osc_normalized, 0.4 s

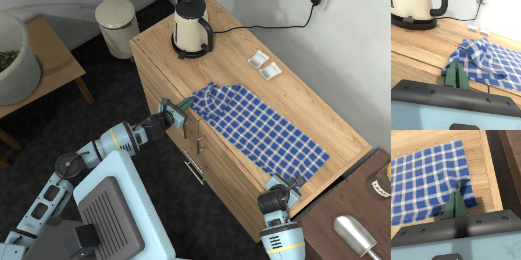R 493 -598 530, 57 -43 -71, -61 -79 -1, 2. L 774 -191 528, 78 -54 -32, -57 -82 0, 4. Camera 121 -319 1767, 39 7 -92, 12 -99 -2

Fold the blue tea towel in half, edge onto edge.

[0.002, 0.002, 0.000, 0.000, 0.000, 0.000, 1.00, 0.000, 0.000, 0.000, 0.000, 0.000, 0.000, 1.00]
